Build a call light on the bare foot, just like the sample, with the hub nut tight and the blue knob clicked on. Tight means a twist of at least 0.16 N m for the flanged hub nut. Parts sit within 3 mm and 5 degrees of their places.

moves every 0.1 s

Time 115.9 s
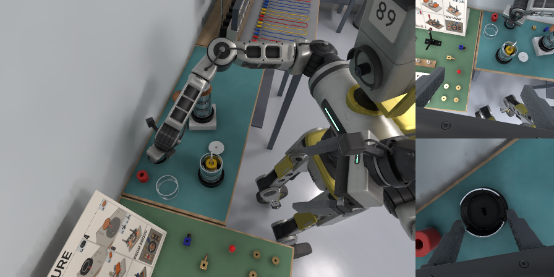C557 R453710368471593523562500579065e509628408 L544612300444580520534500594110e604602233

hold
hold
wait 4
R500490500
R500479499501499501500
R495473491502496503500
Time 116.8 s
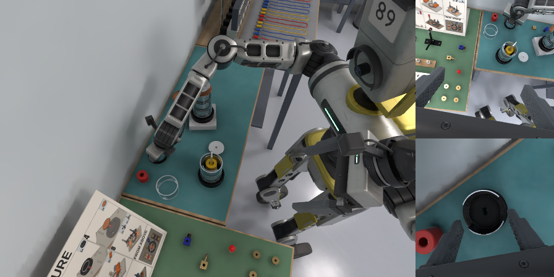C557 R453706368470593523561500579064e509626408 L544612300444581520534500594110e604602233

R488473481505491506491
R480479470508484512500
R475487464509479516500
R473497462508478517500
R475506465506481515500e502519476
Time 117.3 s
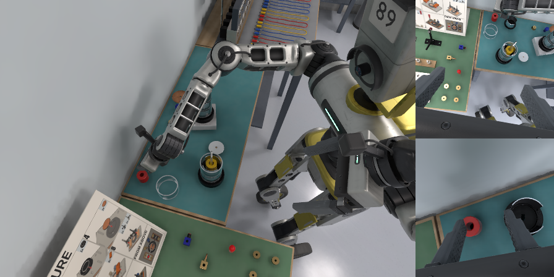C557 R443697352444580521535500594055e510624396 L544612300444580520534500594110e604602233

R484514477503488509500e501523487
R493517490501495504500
R499512497500498501503
hold
R500501501500500500496
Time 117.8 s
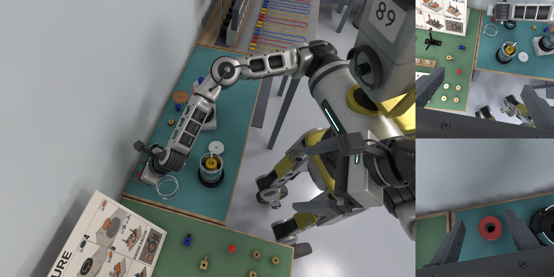C557 R439703346435574516524500597058e511631391 L544612300444580520534500594110e604602233

hold
hold
hold
hold
R500507501
R501514503
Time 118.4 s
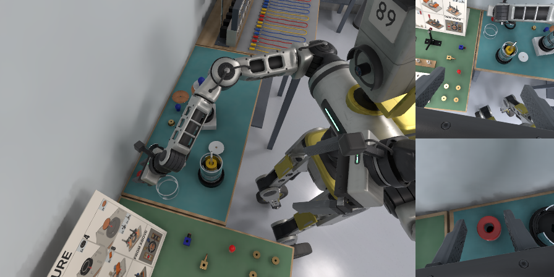C557 R439705346435575517524499597054e511632391 L544612300444580520534500594110e604602233

R501516502
R500514501e500515501
R500508500e500512503
R500503501
hold
